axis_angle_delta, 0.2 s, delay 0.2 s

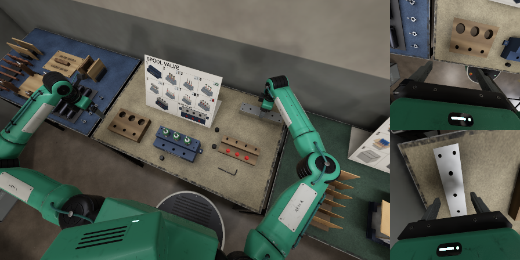R 763 -254 75, 0 0 -100, -100 8 0, 76. L 434 519 231, 0 0 -100, -10 -100 0, 110. Base. Camera 209 -113 942, 36 18 -92, 31 -95 -7

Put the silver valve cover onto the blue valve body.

right position: -0.1 0.2 -1.0; rotation: -0.36 -0.42 0.83 0.1
left position: 0.0 0.0 0.0
base: 0.0 0.0 0.0
